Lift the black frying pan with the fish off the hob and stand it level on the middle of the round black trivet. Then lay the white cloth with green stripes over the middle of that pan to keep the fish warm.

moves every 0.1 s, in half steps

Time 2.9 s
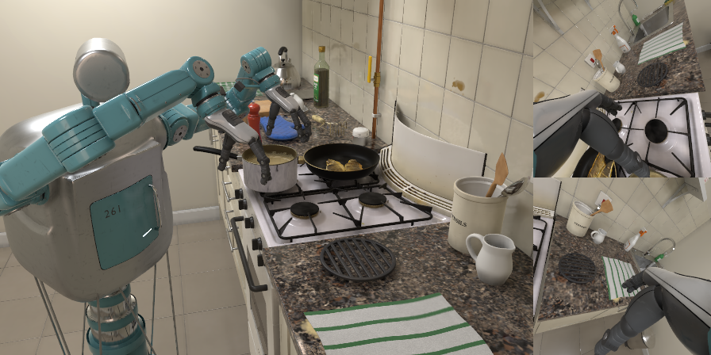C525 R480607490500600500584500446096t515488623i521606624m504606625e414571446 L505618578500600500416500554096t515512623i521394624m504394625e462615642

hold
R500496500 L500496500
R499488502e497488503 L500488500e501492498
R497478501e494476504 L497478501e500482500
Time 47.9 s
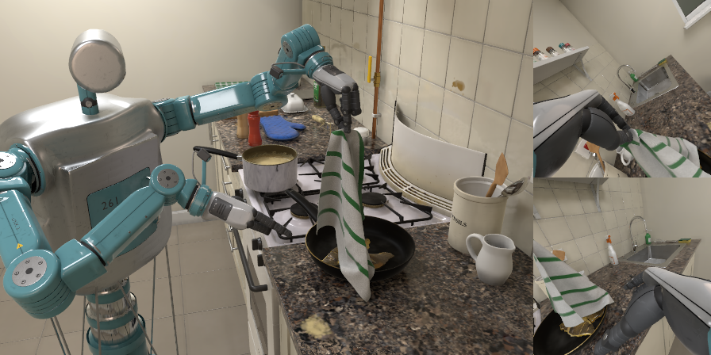C525 R493627470566557549560499420072t515488623i515606624m506544574e396627420 L535585494520595476440531574000t514463624i517451625m507455563e494587581

hold
hold
hold
hold
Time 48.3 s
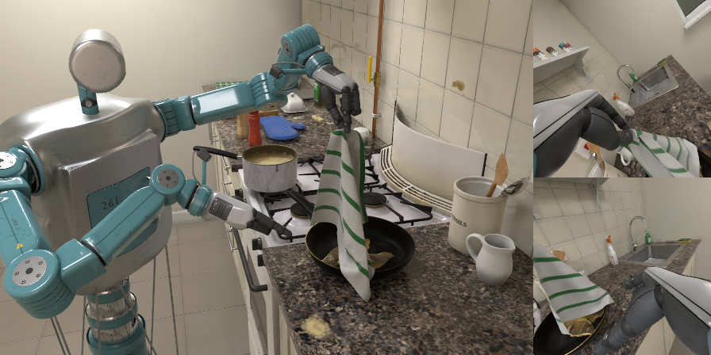C525 R493627470566557549560499420072t515488623i515606624m506544574e396627420 L535585494520595476440531574000t514463624i517451625m507455563e494587581

hold
hold
hold
hold
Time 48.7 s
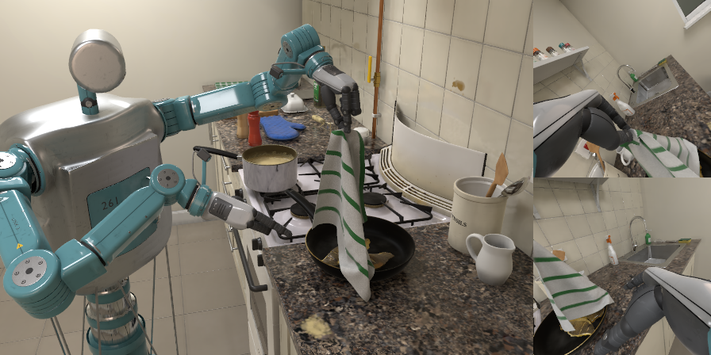C525 R493627470566557549560499420072t515488623i515606624m506544574e396627420 L535585494520595476440531574000t514463624i517451625m507455563e494587581

hold
hold
hold
hold
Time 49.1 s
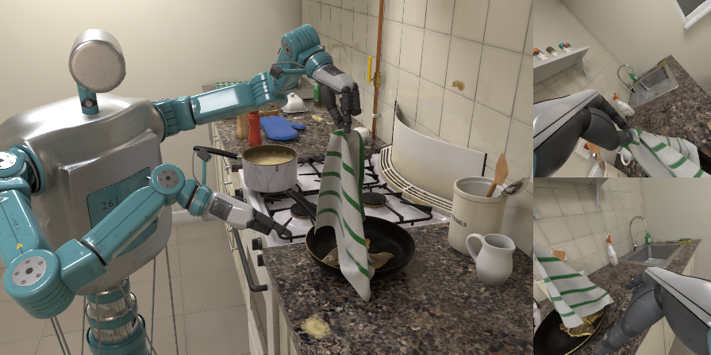C525 R493627470566557549560499420072t515488623i515606624m506544574e396627420 L535585494520595476440531574000t514463624i517451625m507455563e494587581

hold
R513508510504496500500t500505501i500495501
R529516520507492498500t500511502i500490502
R537520525510490497500t500512501i500488501
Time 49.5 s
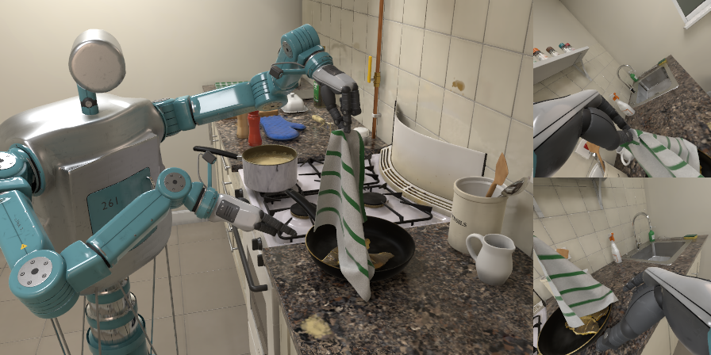C525 R497629472564555554563502423060t515496625i516598625m506544574e398628421 L535585494520595476440531574000t514463624i517451625m507455563e494587581

R539520526510490497500t500512500i500487500
R539520526510490495500t500510500i500489500
R538520528510490495500t500511500i500488500
R538522528512490498500t500512500i500489500
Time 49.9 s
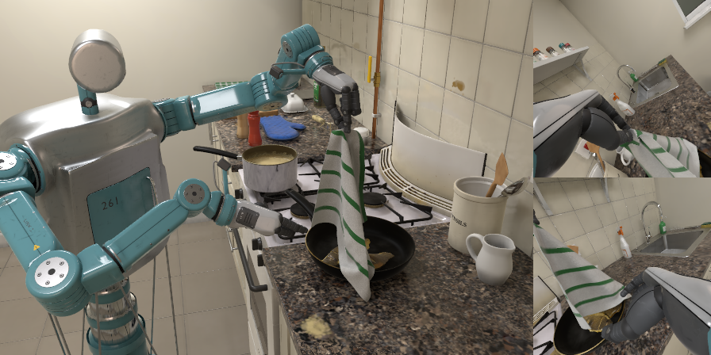C525 R505633479561549563569506428038t515510625i516582626m506544574e402631426 L535585494520595476440531574000t514463624i517451625m507455563e494587581

R538522528510492497500t500510500i500495500
R535518527508492497500t500502500i500496500
R530514527505494498500t500502500
R525512523504496500500t500500499i500497500
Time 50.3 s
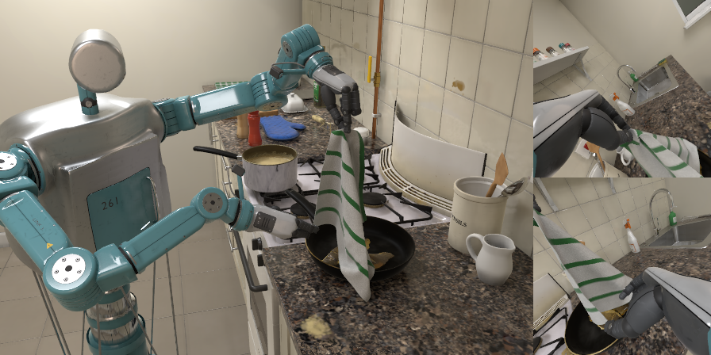C525 R513637485558545568573509432029t515516625i516576626m506544574e406633431 L535585494520595476440531574000t514463624i517451625m507455563e494587581

R522512521t500509499i500490499m500500498
R520510521t500502500i500498500m500499500
R519510523501500498500i500503500m500500501
R517508522t500497500m500500501
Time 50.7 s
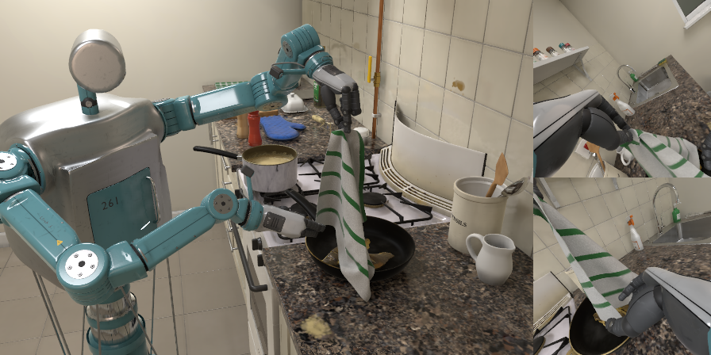C525 R517639489557544569574509433025t515519624i516574625m506543574e410633436 L535585494520595476440531574000t514463624i517451625m507455563e494587581

R517508522
R518508520t500499500
R518508520
R510504513
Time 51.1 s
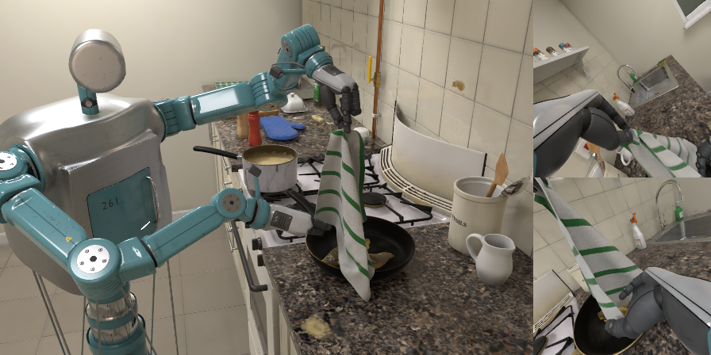C525 R520641494557544569574509433027t515517624i516576625m506544574e413634440 L535585494520595476440531574000t514463624i517451625m507455563e494587581

R503502503
hold
hold
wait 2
R502500501
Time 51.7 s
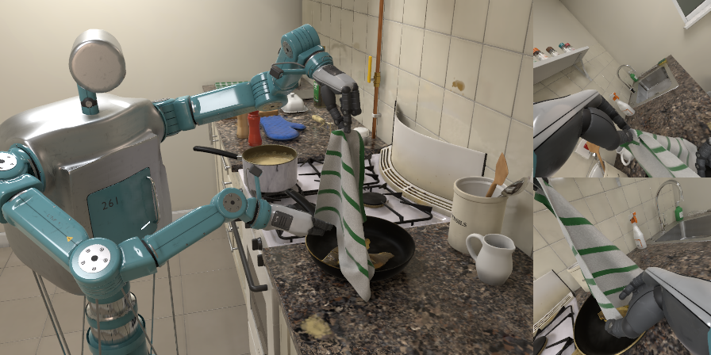C525 R521641494558544569574509433027t515517624i516576625m506544574e413634441 L535585494520595476440531574000t514463624i517451625m507455563e494587581

hold
hold
hold
hold
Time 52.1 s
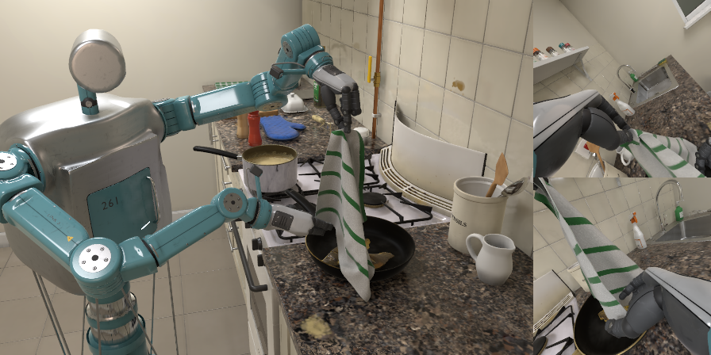C525 R521641494558544569574509433027t515517624i516576625m506544574e413634441 L535585494520595476440531574000t514463624i517451625m507455563e494587581

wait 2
Rt500505500i500495500
hold
Rt500505500i500495500
Rt500504500i500495500
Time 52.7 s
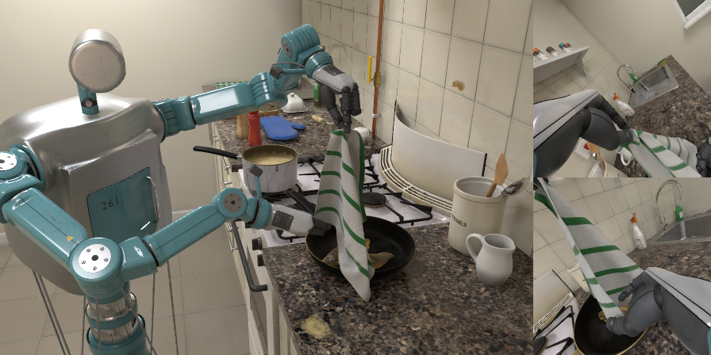C525 R521641494558544569574509433021t515522624i516571625m506544574e413634441 L535585494520595476440531574000t514463624i517451625m507455563e494587581

Rt500504500i500495500
Rt500504500i500495500
Rt500504500i500495500
Rt500504500i500495500
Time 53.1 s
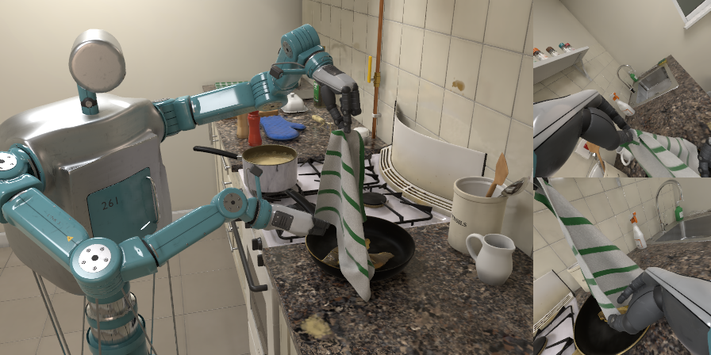C525 R521641494558544569574509433013t515526624i516565626m506543574e413634441 L535585494520595476440531574000t514463624i517451625m507455563e494587581

Rt500504500i500495500
Rt500505500i500495500
Rt500504500i500495500
Rt499505500i500494500
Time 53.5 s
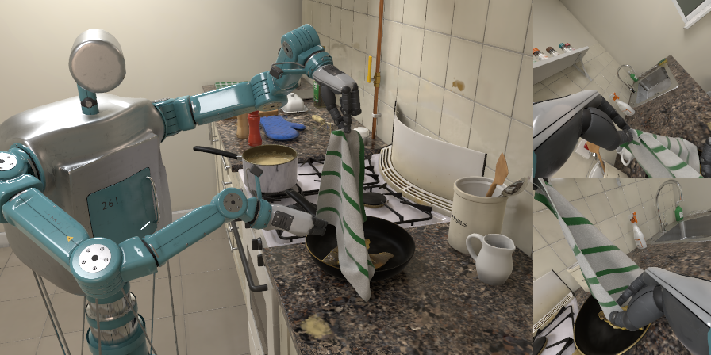C525 R521641494558544569574509433005t516532624i516559626m506544574e413634441 L535585494520595476440531574000t514463624i517451625m507455563e494587581

Rt500505500i501494500
Rt500505500i501494500
Rt500505500i501495500
Rt500505500
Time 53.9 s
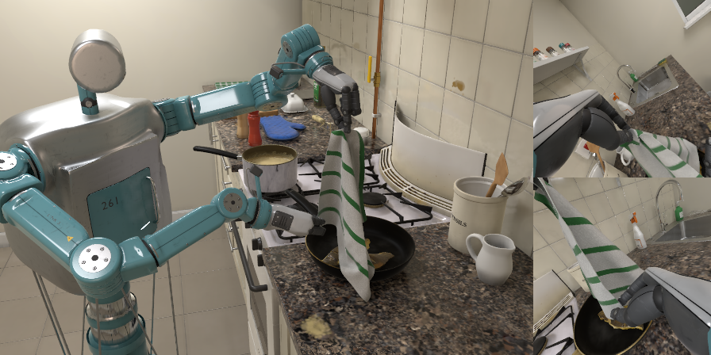C525 R521641494558544569574509433000t515537625i517553626m506544574e413634441 L535585494520595476440531574000t514463624i517451625m507455563e494587581

Rt500505500i501494499
Rt500507500
Rt500508499
Rt501511496i501491497
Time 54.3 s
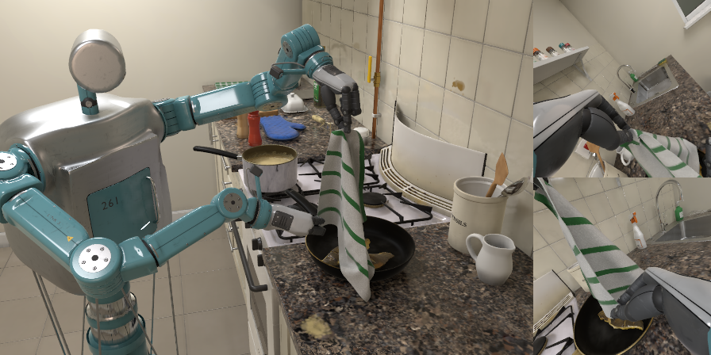C525 R521641494558544569574509433000t515538626i517552626m506544574e413634441 L535585494520595476440531574000t514463624i517451625m507455563e494587581

Rt502524490i503478490m500500497
Rt504536481i506466481
R499494497t505539479i507464478m500500497 L502500501
R499478491500502500500m500500497 L507500503
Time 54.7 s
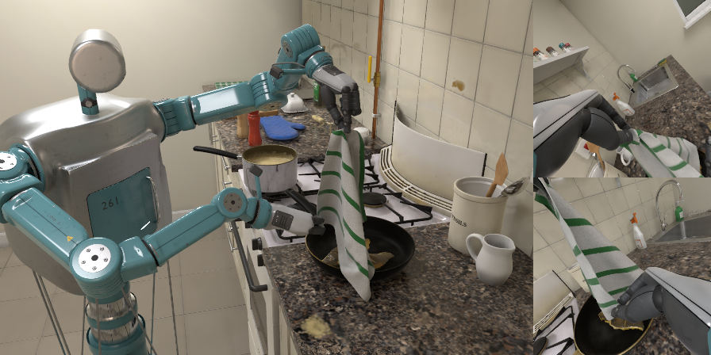C525 R521640493558543569574509433000t515540625i517550625m506544571e413634441 L535585494520595476440531574000t514463624i517451625m507455563e494587581

R500460485497506501500m500500497 L516500504498498499500
R498444478497506501500m500500497 L521498506497498497500
R496432471498506499500m500500497 L525498508495498496500
R496424466496508499500m500500497 L527500508495498496500
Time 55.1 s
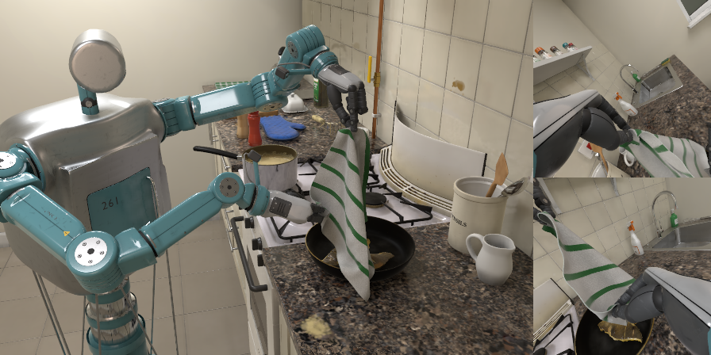C525 R520629489561544566571508430000t514541625i517551625m506544567e414628438 L539585495521594475440533573000t514463624i517451625m507455563e494588581

R496418466496510500500m500500497e504440480 L529500509495498496500
R498414467497510501500m500500497e502424477 L531500508495498496500
R499416463498510499500m500501498e503430482 L534500507493498495500
R503420458496510499500m500501498 L538502506494496493500
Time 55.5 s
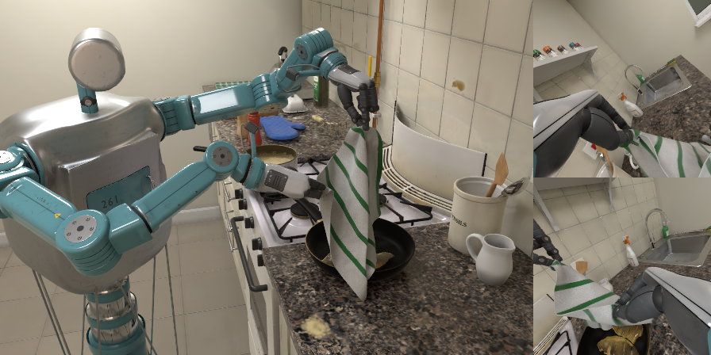C525 R520612481565546561566506425000t514541625i517551625m506544564e415614434 L546585497525593471440538570000t514463624i517451625m507455563e494589582

R511422457496510499500 L545500500490496492500
R520426454499510497500 L552502494487496489500
R529434449500512496500 L561506487484496485500
R539442444501512492500 L568508480483494483500
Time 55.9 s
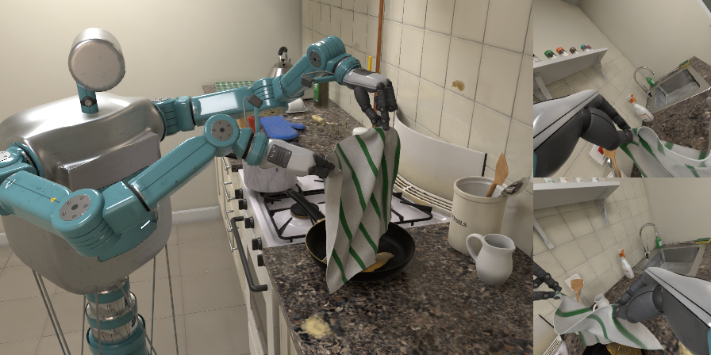C525 R524596471570545555560504420000t513541625i517551625m506545563e416604434 L557585495533588465441548565000t514463624i517451625m507455563e495592581

R547450441501512492500 L572510475481494482500
R551456441501512492500 L576510472478494479500
R550460444501512492500 L574512471478494479500
R545468451501510492500 L566510474482494480500
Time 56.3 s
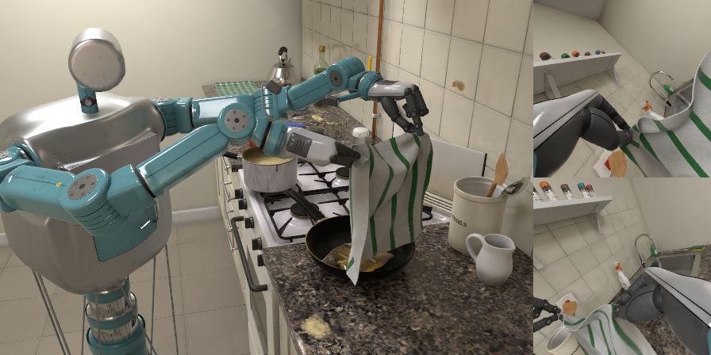C525 R535586459577541549553502415000t513541625i517550625m506545563e420597440 L574587489545577454446564555000t513463624i517451625m507455563e495596573

R539474460500508494500 L554506476485494483500
R529480470500508494500 L541506482487496489500
R519486479e508476523 L530504488490498492500
R511494489
